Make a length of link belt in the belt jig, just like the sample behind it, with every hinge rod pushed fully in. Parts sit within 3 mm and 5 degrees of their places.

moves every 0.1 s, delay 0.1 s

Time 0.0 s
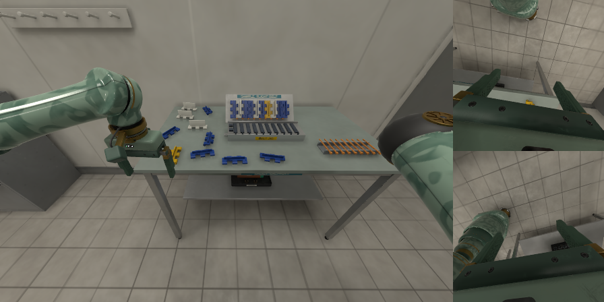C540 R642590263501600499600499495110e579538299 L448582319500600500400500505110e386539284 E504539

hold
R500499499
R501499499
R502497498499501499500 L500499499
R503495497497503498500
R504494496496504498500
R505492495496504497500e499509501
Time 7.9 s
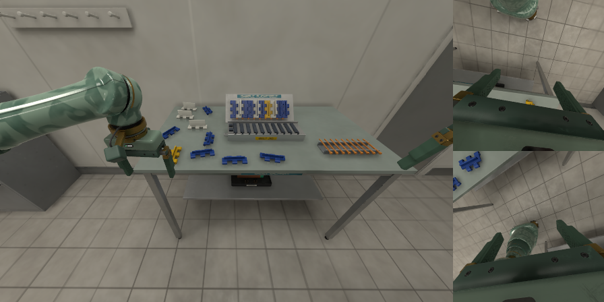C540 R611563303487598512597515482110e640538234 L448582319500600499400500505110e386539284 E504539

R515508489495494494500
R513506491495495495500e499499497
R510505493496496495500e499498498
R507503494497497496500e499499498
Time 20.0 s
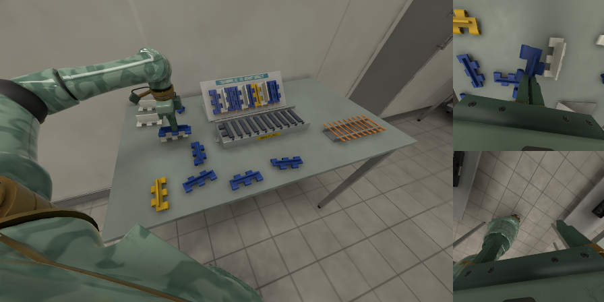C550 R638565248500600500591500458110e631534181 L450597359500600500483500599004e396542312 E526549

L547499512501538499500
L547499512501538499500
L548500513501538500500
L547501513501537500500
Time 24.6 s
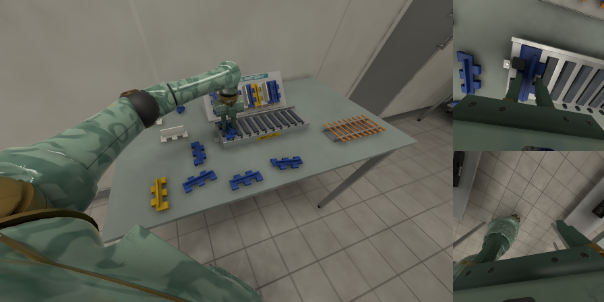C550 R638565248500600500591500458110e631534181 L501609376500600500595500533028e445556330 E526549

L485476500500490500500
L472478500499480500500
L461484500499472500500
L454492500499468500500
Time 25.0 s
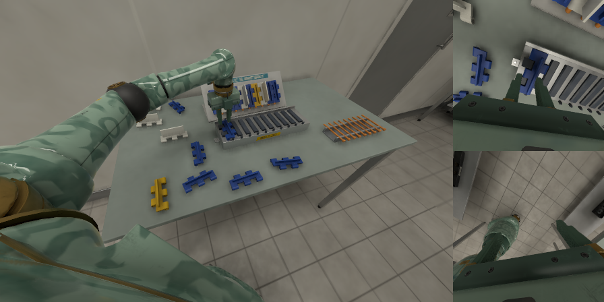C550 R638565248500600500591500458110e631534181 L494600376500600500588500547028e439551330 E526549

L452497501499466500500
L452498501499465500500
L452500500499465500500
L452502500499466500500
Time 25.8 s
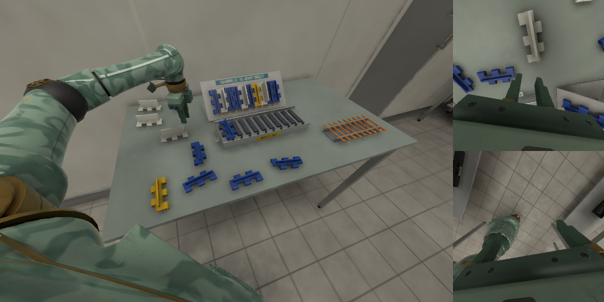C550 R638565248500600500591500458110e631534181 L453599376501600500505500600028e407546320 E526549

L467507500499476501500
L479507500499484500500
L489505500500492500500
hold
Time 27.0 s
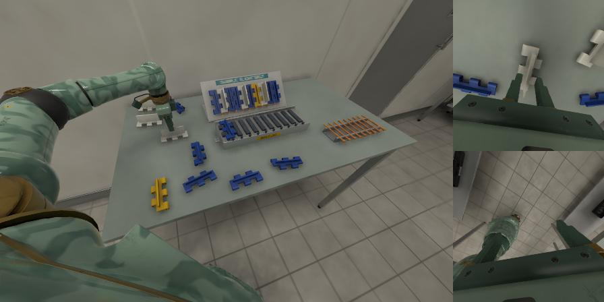C550 R638565248500600500591500458110e631534181 L438612376500600500466500594028e400548315 E526549

L500507500
hold
hold
hold
L500500499500501500472
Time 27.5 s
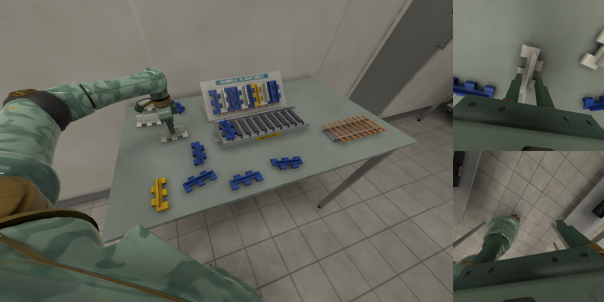C550 R638565248500600500591500458110e631534181 L438614376500600500466500594028e401549316 E526549

hold
L500499500
hold
hold
hold
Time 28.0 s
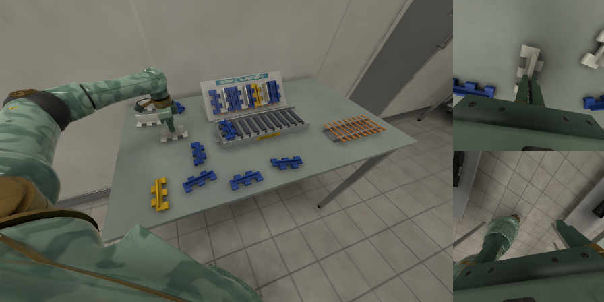C550 R638565248500600500591500458110e631534181 L438614376500600500467500594004e401549316 E526549

L500488499
L503476499500502500500
L518470500500512500500
L535469500500522500500
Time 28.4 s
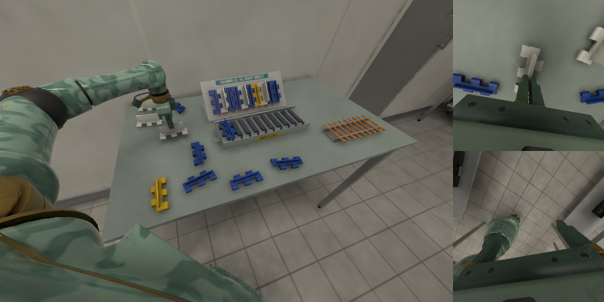C550 R638565248500600500591500458110e631534181 L439608376500600500470500595004e400547316 E526549

L547469501500529500500
L551470501500532500500
L553473501501534500500
L554477501501534500500
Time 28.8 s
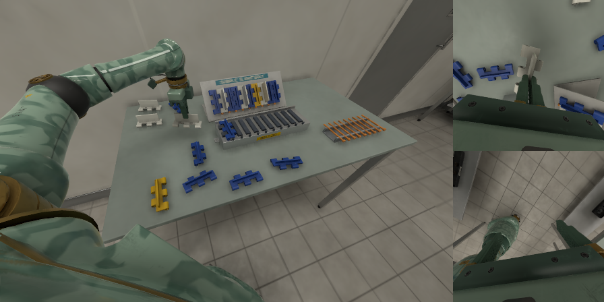C550 R638565248500600500591500458110e631534181 L460595377500600500515500599004e411544322 E526549

L555484500500535500500
L557489501501536500500
L559496501501537500500
L559501501501537500500
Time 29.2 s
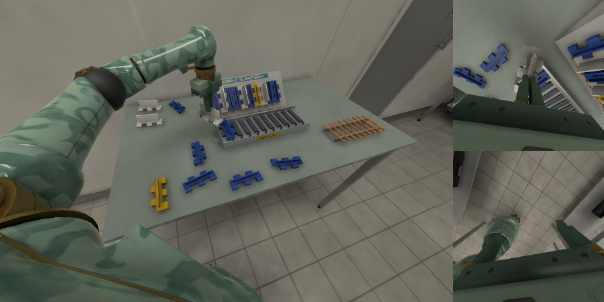C550 R638565248500600500591500458110e631534181 L485588379500600500565500576004e430543329 E526549

L555506501501535500500
L549511500501531499500
L531518500501519499500
L512521501501508499500
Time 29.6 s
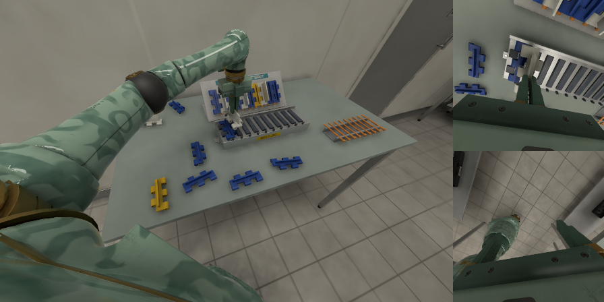C550 R638565248500600500591500458110e631534181 L508592379500600499593501536004e454546331 E526549

L502514501
L499505500
hold
hold
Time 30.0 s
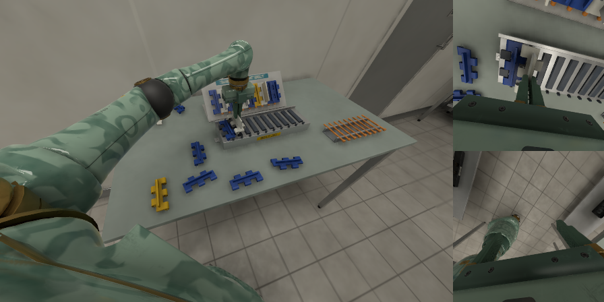C550 R638565248500600500591500458110e631534181 L509597379501600500595500532004e457549330 E526549

L500503500
L500507500
L500507500
L500506500
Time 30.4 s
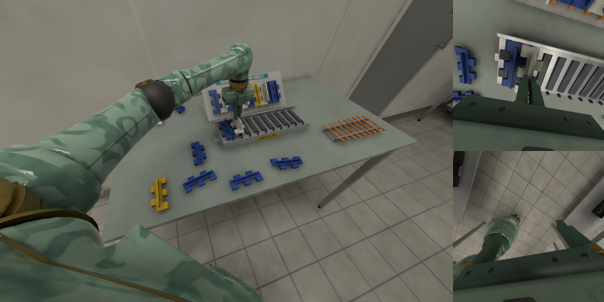C550 R638565248500600500591500458110e631534181 L509599379500600500595500532004e457550330 E526549

hold
L500501499
hold
hold
L499505500
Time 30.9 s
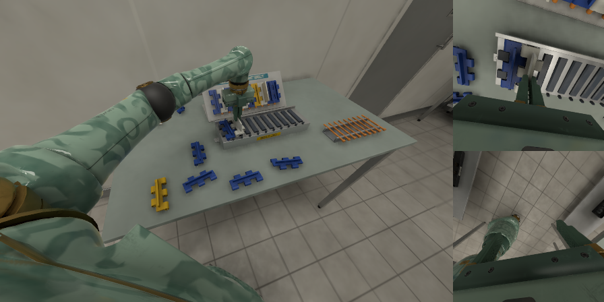C550 R638565248500600500591500458110e631534181 L510601379500600500595500532004e457551330 E526549

L498510500
L499508500
hold
hold
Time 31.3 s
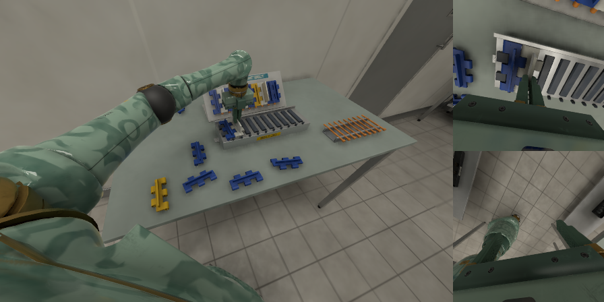C550 R638565248500600500591500458110e631534181 L509603380501600500595500533004e457552329 E526549

L500501499500501500524
hold
hold
hold
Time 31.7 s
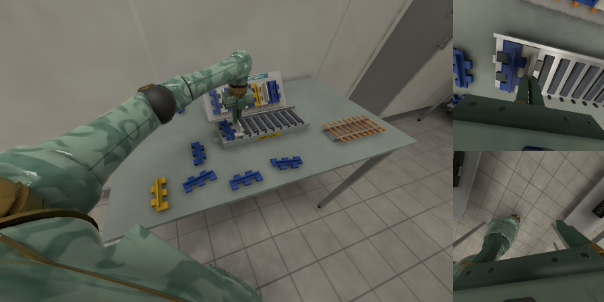C550 R638565248500600500591500458110e631534181 L509603380500600500595500532004e457552329 E526549

hold
L499500500501500500500
hold
hold
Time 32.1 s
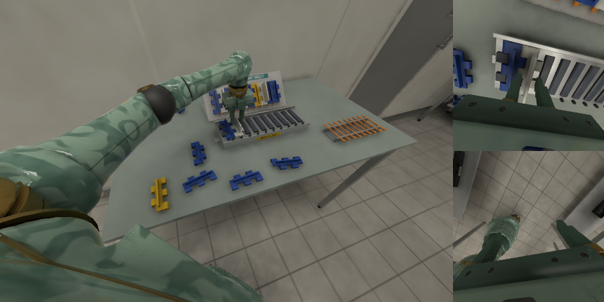C550 R638565248500600500591500458110e631534181 L509604380500600500595500532028e457552329 E526549

hold
L500489499
L500479497500498500500
L503474486500489500500
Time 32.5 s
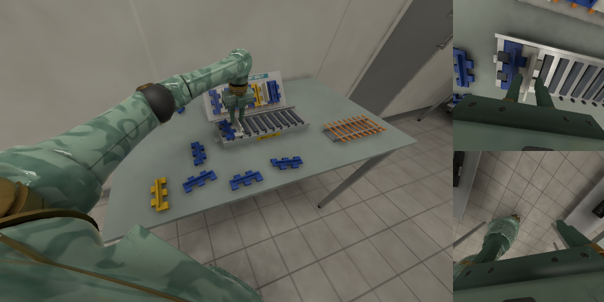C550 R638565248500600500591500458110e631534181 L509601379500600500595500532028e457552329 E526549

L505475474499479500500e485484503
L507483464499472500500
L508492457499467500500
L508500454499465500500
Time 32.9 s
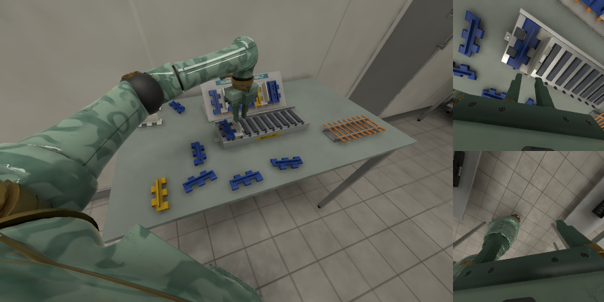C550 R638565249500600500591500458110e631534181 L512592367500600501579499562028e451546331 E526549

L508505454498464500500
L509509455498464500500
L509512455498464500500
L509515454498465500500
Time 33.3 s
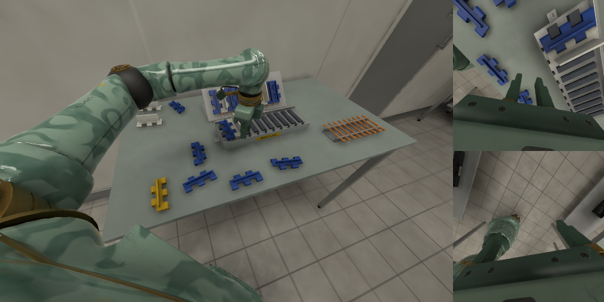C550 R638565248500600500591500458110e631534181 L517595348500600501535499594028e446543331 E526549

L509518455499465500500
L509520456499465500500
L508521459498468500500
L507519468499476500500
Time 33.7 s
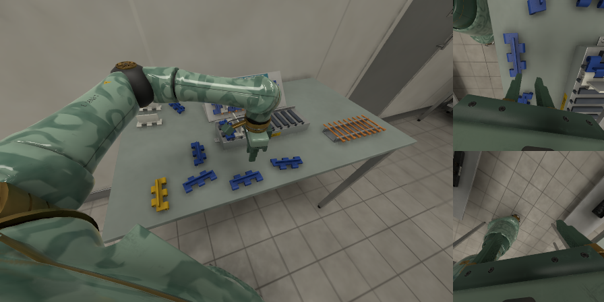C550 R638565249500600500591500458110e631534181 L521603329500600501483499599028e448541331 E526549

L504515479499484500500
L502508489499492500500
hold
hold
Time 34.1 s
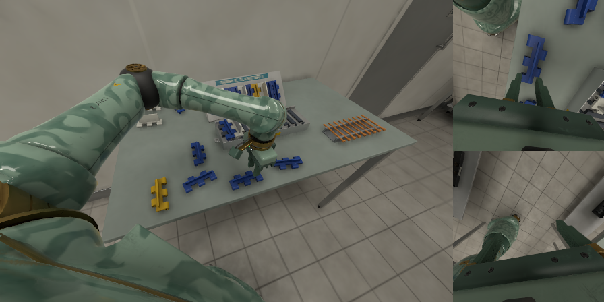C550 R638565248500600500591500458110e631534181 L523609321500600500463500593028e452542331 E526549

hold
L500507503
L501515505
L502519506
L502519505
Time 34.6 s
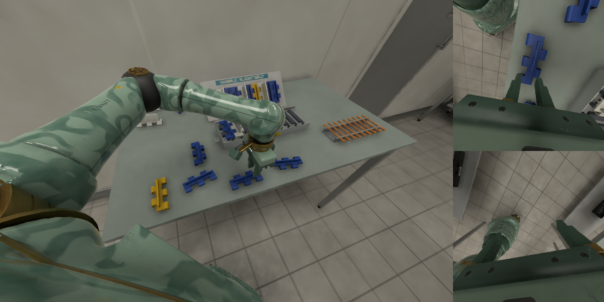C550 R638565249500600500591500458110e631534181 L523612323500600500464500593028e453545331 E526549

L501517503
L501515501
L500508500
hold
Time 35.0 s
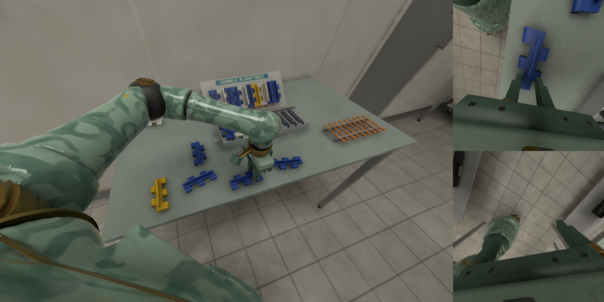C550 R638565248500600500591500458110e631534181 L524620324499600500464500593028e454550330 E526549

hold
hold
L500500500500500499472
hold
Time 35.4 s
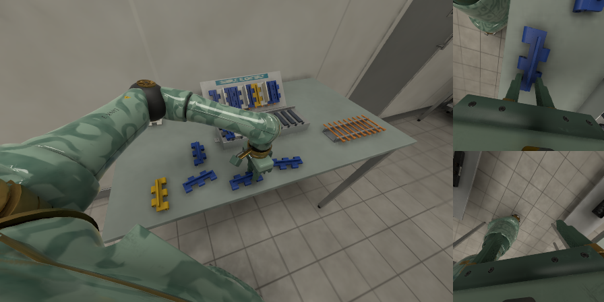C550 R638565248500600500591500458110e631534181 L523621324500600500464500593028e453550330 E526549

hold
hold
L500499499
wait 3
L499488500
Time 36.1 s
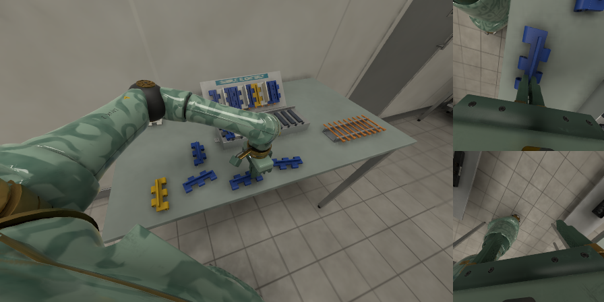C550 R638565248500600500591500458110e631534181 L523621324500600500464500593004e453551330 E526549

L499475502500502500500
L499465512500511501500
L499459523500521501500
L498456533500530500500
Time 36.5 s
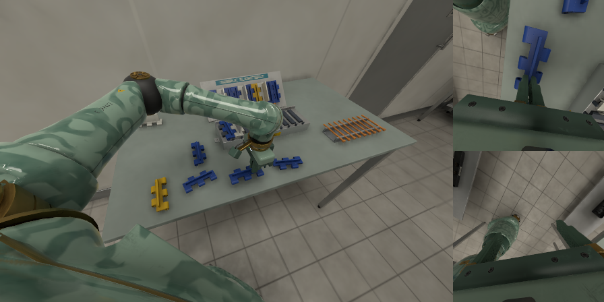C550 R638565249500600500591500458110e631534181 L523611326500600500470500595004e452545331 E526549

L498459539501535500500
L498466541501537500500
L499472542501538500500
L499480541501538500500
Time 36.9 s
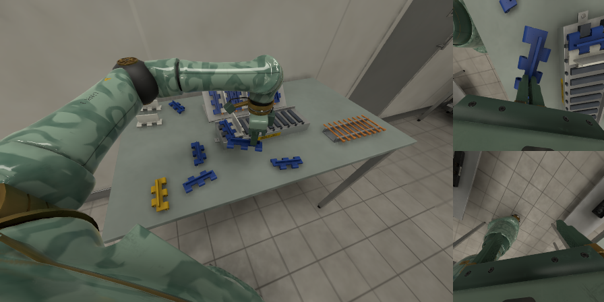C550 R638565248500600500591500458110e631534181 L522594343500600499521500598004e451539331 E526549

L498487542501538500500
L498493542502538500500
L498499542502537500500
L499508540502535499500
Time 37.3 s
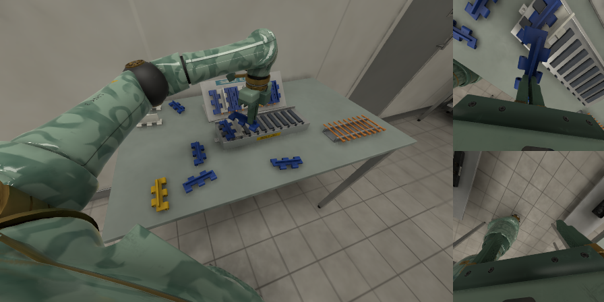C550 R638565248500600500591500458110e631534181 L521587361500600499571501570004e457541330 E526549

L499517535502532499500
L499524522502520500500
L500529509501508500500
L500528502
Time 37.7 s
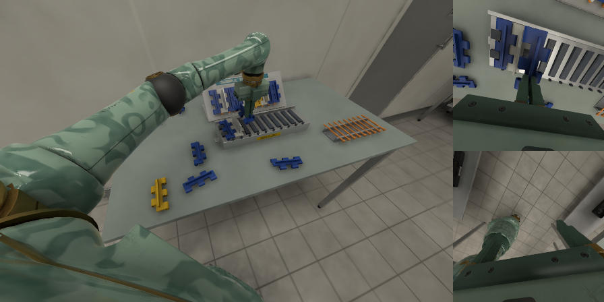C550 R638565248500600500591500458110e631534181 L520593375500600499594500533004e466546328 E526549

L500524500501500500500
L500514500
L500505499
hold
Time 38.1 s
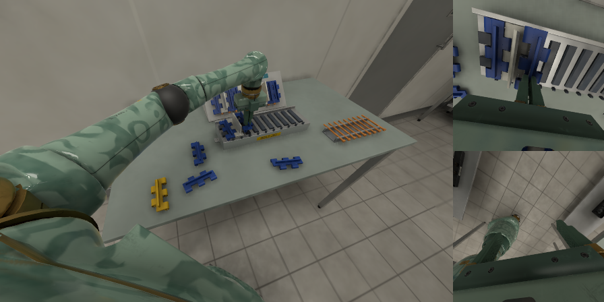C550 R638565248500600500591500458110e631534181 L520603376500600500595500531004e466551328 E526549

hold
L501502501
L502505501500499500500
L501506500
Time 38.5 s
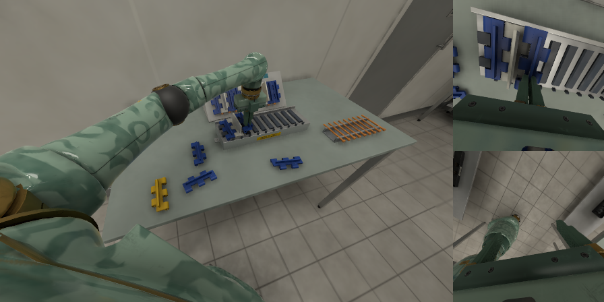C550 R638565248500600500591500458110e631534181 L520604376500600500595500532004e467552328 E526549

L500505499
hold
L500500500
hold
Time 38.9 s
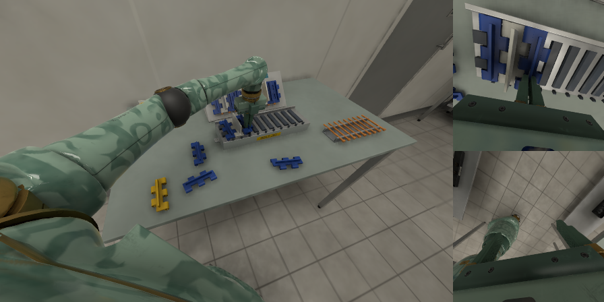C550 R638565248500600500591500458110e631534181 L521606376500600500595500532004e467553327 E526549

hold
L499506499
L499511499
L500508500
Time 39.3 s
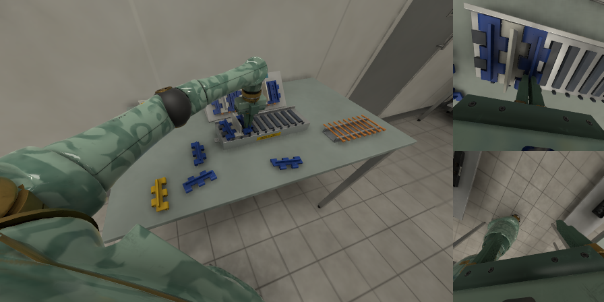C550 R638565249500600500591500458110e631534181 L521607376500600500595500532004e467553327 E526549

hold
hold
hold
L499500499500500500524
hold
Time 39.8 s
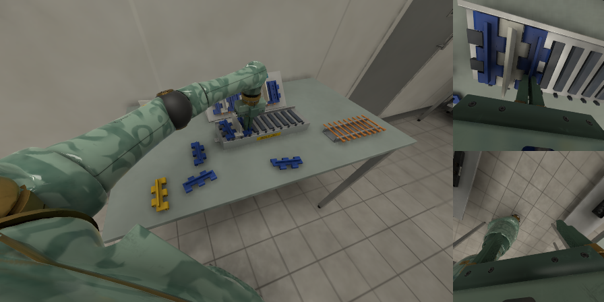C550 R638565248500600500591500458110e631534181 L521609376500600500595500532004e468554327 E526549

hold
hold
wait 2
L500489500
L500476500
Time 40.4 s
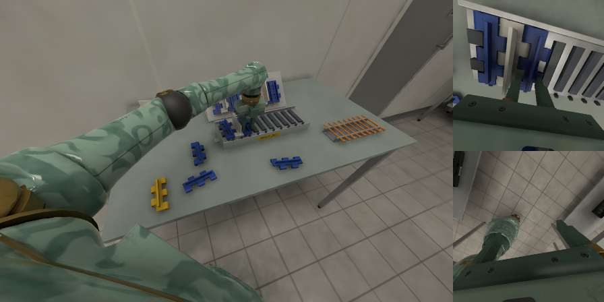C550 R638565248500600500591500458110e631534181 L521610376500600500595500532028e468554327 E526549

L500465499
L499460499
L499457500
L500458500
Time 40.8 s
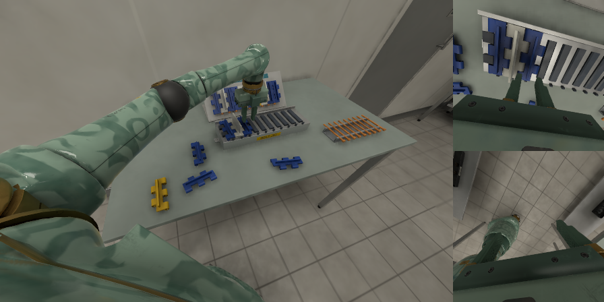C550 R638565248500600500591500458110e631534181 L521596376500600500595500532028e467548328 E526549

L500464499
L499473499
L499484499
hold
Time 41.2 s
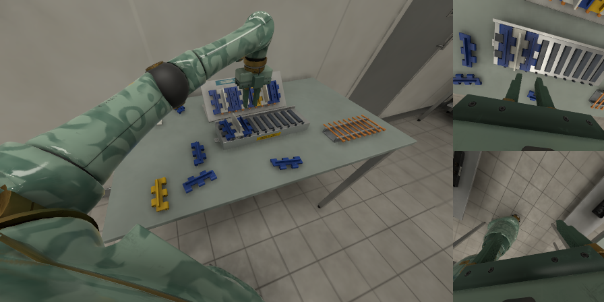C550 R638565249500600500591500458110e631534181 L521580376500600500595500532028e468539328 E526549

hold
hold
hold
B500501499
B502504492
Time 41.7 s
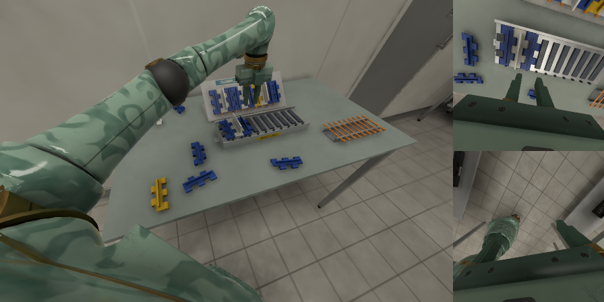C550 R638565248500600500591500458110e631534181 L521579376500600500595500532028e468539328 E526549

B505509478
B509514463
B513519451
B515524440
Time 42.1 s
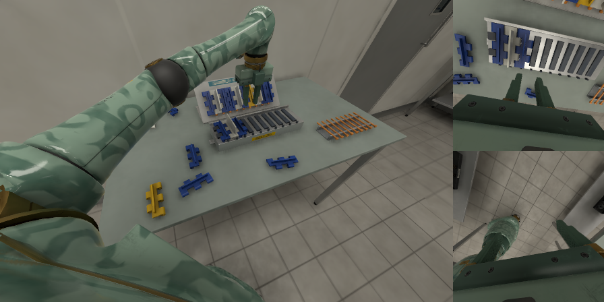C550 R638565249500600500591500458110e631534181 L521579376500600500595500532028e468539328 E526549

B517526433
B518527429
B517527430
B516526436
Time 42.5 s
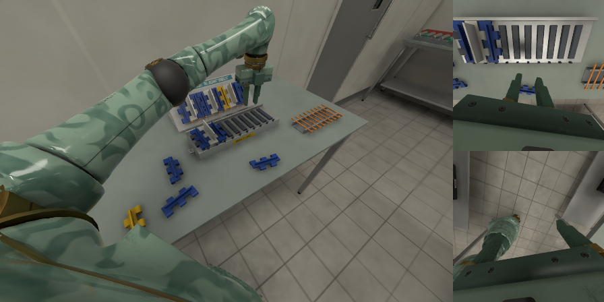C550 R638565248500600500591500458110e631534181 L521579376500600500595500532028e469539328 E526549

B514522445
B511517456
B507512471
B503506486
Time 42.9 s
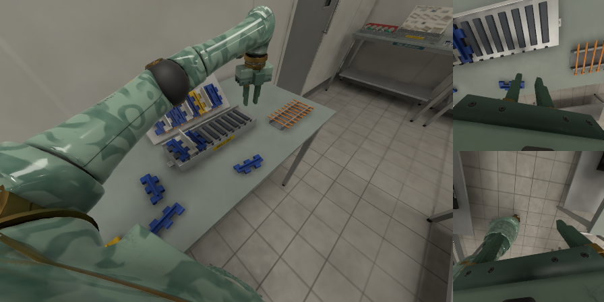C550 R638565248500600500591500458110e632534181 L521579376500600499595500532028e469539328 E526549

hold
hold
hold
hold
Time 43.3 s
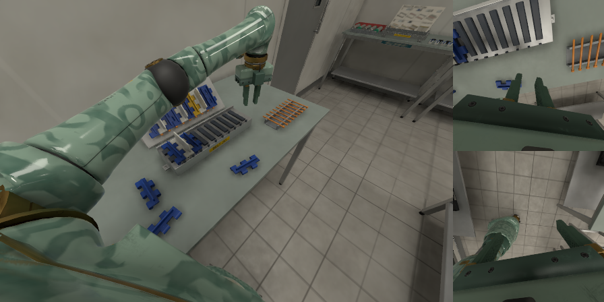C550 R638565249500600500591500458110e631534181 L521579376500600500595500532028e469539328 E526549

hold
hold
hold
L499505490500488500500
